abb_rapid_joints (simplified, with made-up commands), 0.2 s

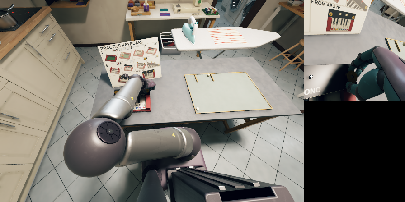R joints -95 45 -76 120 21 31 51, 434 148 75, -2 1 -100, 80 -59 -2, 18, tips 15 30 124, 24 64 125, 5 61 124, -10 43 56, -22 41 51. Torso joints 577. Base. Head -4 60. Camera 6 150 666, 50 -4 -87, -8 -100 0
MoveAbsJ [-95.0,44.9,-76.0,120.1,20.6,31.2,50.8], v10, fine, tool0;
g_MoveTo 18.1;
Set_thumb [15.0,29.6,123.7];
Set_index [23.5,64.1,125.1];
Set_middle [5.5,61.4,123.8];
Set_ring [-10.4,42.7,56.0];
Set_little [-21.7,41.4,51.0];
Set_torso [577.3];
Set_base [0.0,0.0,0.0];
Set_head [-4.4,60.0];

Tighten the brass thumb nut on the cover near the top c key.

MoveAbsJ [-92.2,58.0,-79.2,109.6,25.2,54.4,71.8], v300, fine, tool0;
g_MoveTo 3.3;
Set_thumb [21.1,50.3,116.8];
Set_index [22.2,54.4,122.3];
Set_middle [5.5,57.4,122.4];
Set_ring [-10.5,42.4,55.9];
Set_little [-21.0,40.7,51.6];
Set_base [0.1,-0.1,0.0];
